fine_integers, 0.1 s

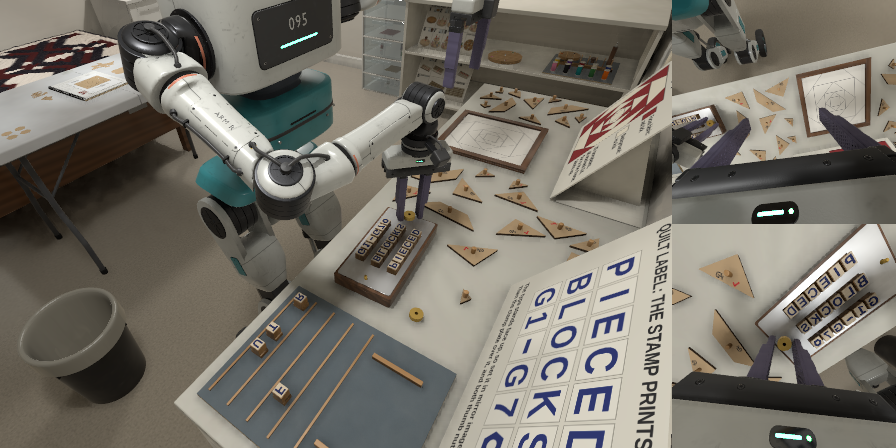R 394 47 828, 0 0 -100, -67 -74 0, 32. L 339 340 1037, 0 0 -100, 0 100 0, 128. Base. Camera 691 -540 1387, -49 56 -67, 77 63 -4
39400,4746,82840,29275,-11362,9,3242,33928,34014,103702,-24,31411,-5,12800,0,0,0

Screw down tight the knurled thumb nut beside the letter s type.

39399,4746,82841,31042,-4756,13,3242,33926,34009,103702,-24,31412,-5,12800,-5,2,0
